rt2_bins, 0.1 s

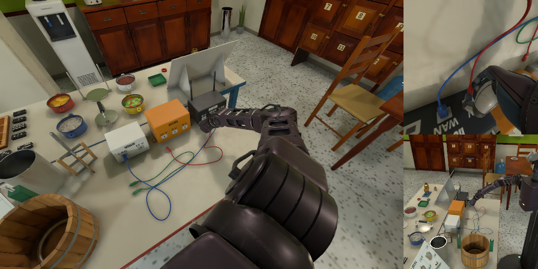R 446 -559 37, 59 -67 -45, 22 67 -71, 3, tips 15 28 91, 15 48 92, 6 38 52, -9 37 46, -18 35 42. Base. Head -52 51. Camera 97 -64 686, 39 -50 -78, -79 -61 0

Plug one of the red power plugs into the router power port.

0 130 127 128 128 127 130 255 128 128 128 128 128 128 128 128 128 128 128 128 128 128 128 128 128 128 128 128
